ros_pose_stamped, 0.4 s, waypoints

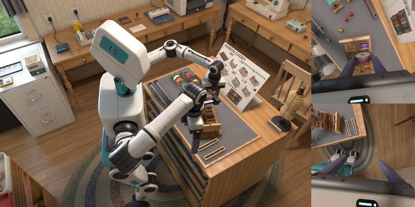R 326 -296 416, 0 0 -100, 0 -100 0, 128. L 547 110 163, -1 1 -100, 100 -3 -1, 55. Base. Camera 174 -797 1212, 3 66 -75, 99 -11 -6
right_pose: {position: {x: 0.3260, y: -0.2961, z: 0.4165}, orientation: {x: 1.000, y: 0.000, z: 0.000, w: 0.000}}
right_gripper: {position: 0.1280}
left_pose: {position: {x: 0.5472, y: 0.1098, z: 0.1634}, orientation: {x: -0.717, y: -0.697, z: 0.002, w: 0.009}}
left_gripper: {position: 0.0548}
base: {forward: 0.0000, left: 0.0000, turn_left: 0.000}

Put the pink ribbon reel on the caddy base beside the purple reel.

right_pose: {position: {x: 0.3260, y: -0.2956, z: 0.4164}, orientation: {x: 1.000, y: 0.000, z: 0.000, w: 0.000}}
left_pose: {position: {x: 0.5497, y: 0.0947, z: 0.0963}, orientation: {x: -0.722, y: -0.691, z: 0.001, w: 0.005}}
left_gripper: {position: 0.0437}
